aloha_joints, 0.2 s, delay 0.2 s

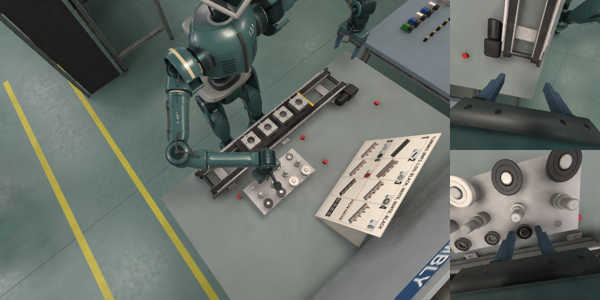R joints 76 41 -87 92 -100 84 51, 492 -200 955, 0 0 -100, 0 -100 0, 42. L joints 113 96 -106 121 -89 96 -65, 320 430 1071, 0 0 -100, -100 0 0, 80. Torso joints 479. Base. Camera 682 -409 1943, -37 15 -92, 62 77 -13
[1.969, 1.670, -1.858, 2.105, -1.549, 1.682, -1.131, 0.73, 1.333, 0.723, -1.523, 1.607, -1.752, 1.467, 0.894, 0.38, 0.479, 0.000, 0.000, 0.000]

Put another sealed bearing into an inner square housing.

[1.969, 1.670, -1.859, 2.105, -1.549, 1.682, -1.131, 0.73, 1.330, 0.722, -1.525, 1.604, -1.755, 1.463, 0.892, 0.17, 0.479, 0.000, 0.000, 0.000]
